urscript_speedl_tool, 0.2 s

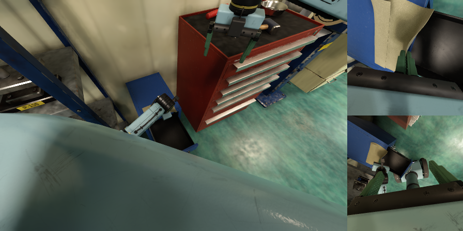R 170 245 380, 0 100 0, 95 0 -32, 110. L -71 631 383, -16 93 32, 44 36 -82, 2. Camera 1289, 0 86 50, 100 0 0

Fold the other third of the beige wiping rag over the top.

speedl(in_tool([0.000, 0.000, 0.000, 0.00, 0.00, 0.00]), a=5) # right
rq_move(0) # right
speedl(in_tool([-0.001, -0.021, -0.006, -0.68, -0.01, 0.00]), a=5) # left
rq_move(255) # left
